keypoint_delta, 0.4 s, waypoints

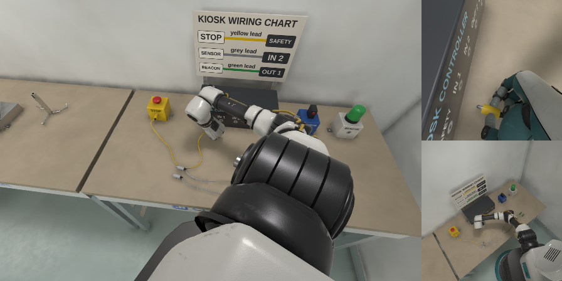R 5 679 574, -24 82 52, 85 43 -28, 2, tips 18 34 106, 19 58 108, 7 45 63, -10 43 56, -22 42 50. Base. Head -57 53. Camera 727, 0 80 60, 100 0 0

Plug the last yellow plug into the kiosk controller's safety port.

R482518508468494485460492493t502520487i504479485m500499500r500499500l501499501 B500500500
